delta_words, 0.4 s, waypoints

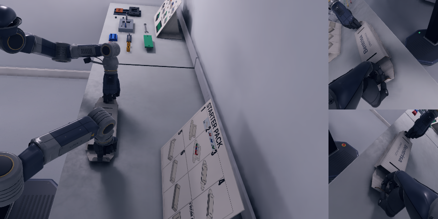R -154 768 649, 2 95 -30, -6 31 95, 0, tips 18 38 106, 22 52 108, 6 43 68, -9 40 60, -21 39 54. L -193 768 1036, -4 95 30, -13 -31 94, 0, tips 18 -38 106, 22 -52 108, 7 -43 68, -9 -40 60, -21 -40 54. Base. Camera 1634, 6 61 79, 99 -10 0

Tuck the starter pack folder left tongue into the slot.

R up 7 away 2 tipnear 6 open 1t500505497i499493495m500500497r499501497l500501498 L right 1 up 6 near 1 tipaway 6 tipleft 1t500494497i499507495m500500497r500499497l500499497 B500500500
